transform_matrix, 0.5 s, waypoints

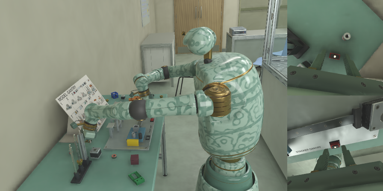R 441 -157 59, -21 0 -98, 0 -100 0, 36. L 749 175 17, 36 21 -91, 50 -87 0, 50. Base. Camera 234 1140 704, 17 -91 -37, -99 -15 -8
right matrix: 0.979 0.003 -0.205 0.441 0.003 -1.000 -0.001 -0.157 -0.205 0.001 -0.979 0.059; gripper: 0.036
left matrix: 0.789 0.500 0.358 0.749 0.454 -0.866 0.208 0.175 0.415 -0.001 -0.910 0.017; gripper: 0.050
base: 0.000 0.000 0.000

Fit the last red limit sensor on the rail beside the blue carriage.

right matrix: 0.979 0.003 -0.206 0.441 0.003 -1.000 -0.001 -0.158 -0.206 0.000 -0.979 0.058
left matrix: 0.788 0.500 0.359 0.750 0.454 -0.866 0.209 0.175 0.415 -0.001 -0.910 0.017; gripper: 0.018
